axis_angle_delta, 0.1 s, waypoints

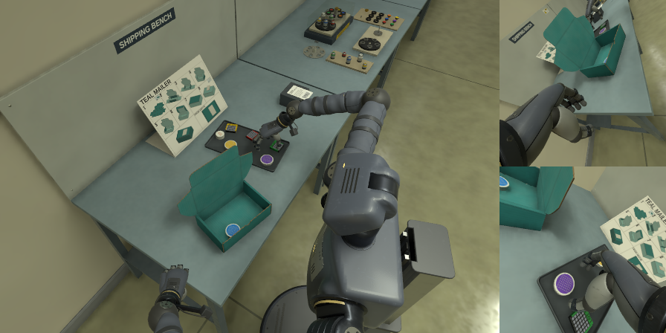R 358 -562 86, 0 1 -100, 96 28 0, 71, tips 15 4 124, 24 90 126, 6 90 126, -10 41 65, -22 39 59. L 502 111 132, 13 -14 -98, -18 97 -16, 40, tips 14 -19 124, 21 -74 126, 4 -74 125, -13 -75 121, -27 -77 109. Base. Camera 214 411 1152, 14 -62 -77, -98 -22 -1

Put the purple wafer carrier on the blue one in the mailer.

right position: -0.1 0.2 0.2; rotation: -0.86 -0.08 0.51 0.5; gripper: 7.1; thumb: 0.0 0.0 0.0; index: 0.0 0.0 0.0; middle: 0.0 0.0 0.0; ring: 0.0 0.0 0.0; little: 0.0 0.0 0.0
left position: 0.0 0.1 0.0; gripper: 3.9; thumb: 0.0 0.0 0.0; index: 0.0 0.1 0.0; middle: 0.0 0.1 0.0; ring: 0.0 0.0 0.0; little: 0.0 0.0 0.0
base: 0.0 0.0 0.0
